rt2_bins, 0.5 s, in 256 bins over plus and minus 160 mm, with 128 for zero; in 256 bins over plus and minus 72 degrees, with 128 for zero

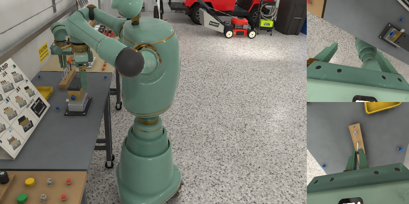R 464 -269 979, 0 0 -100, 98 -22 0, 9. L 350 271 1122, 0 0 -100, 5 -100 0, 110. Base. Camera 331 1276 1567, -24 -84 -49, -97 25 4

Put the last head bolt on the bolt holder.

0 128 128 126 128 128 128 255 128 128 128 128 128 128 0 128 128 128
